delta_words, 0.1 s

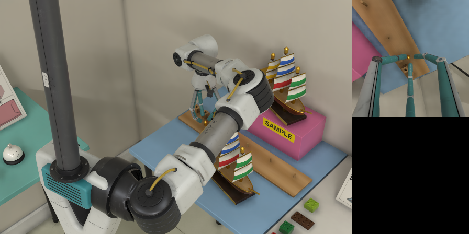R 51 1178 1339, 0 100 0, -95 0 30, 23, tips 0 -18 200, 15 9 200, -16 9 199. Base. Camera 1230, -3 66 75, 100 4 0

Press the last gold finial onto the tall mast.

R down 21 open 1t500500500i500500500m500500500 B500500500
